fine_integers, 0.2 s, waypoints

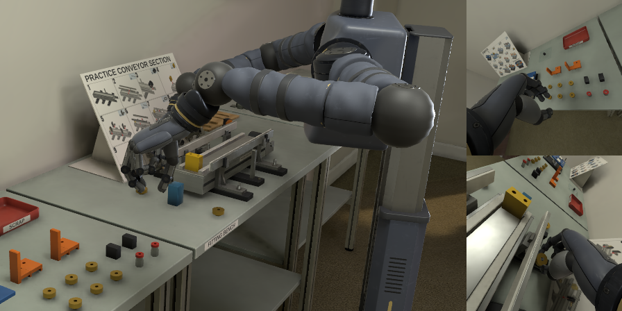R 485 -150 40, 0 1 -100, 41 91 0, 9, tips 5 30 124, 22 63 126, 6 45 68, -10 42 62, -21 41 56. L 392 432 221, 0 0 -100, -100 -9 0, 21, tips 15 -28 125, 24 -65 125, 6 -64 125, -10 -40 66, -21 -39 60. Base. Camera 136 1534 684, 10 -94 -33, -99 -13 7
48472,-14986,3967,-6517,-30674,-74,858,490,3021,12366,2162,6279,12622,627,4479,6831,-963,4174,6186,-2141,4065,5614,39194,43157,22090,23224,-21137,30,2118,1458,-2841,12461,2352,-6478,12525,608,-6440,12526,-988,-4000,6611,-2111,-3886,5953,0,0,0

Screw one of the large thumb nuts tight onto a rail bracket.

48497,-15112,4005,-6587,-30677,-48,0,2062,4692,11882,1857,4537,12014,630,4479,6804,-968,4173,6154,-2094,4069,5576,39173,43136,22110,23228,-21139,28,2098,1466,-2826,12464,2334,-6439,12523,606,-6432,12521,-995,-4053,6554,-2086,-3880,5956,0,0,0
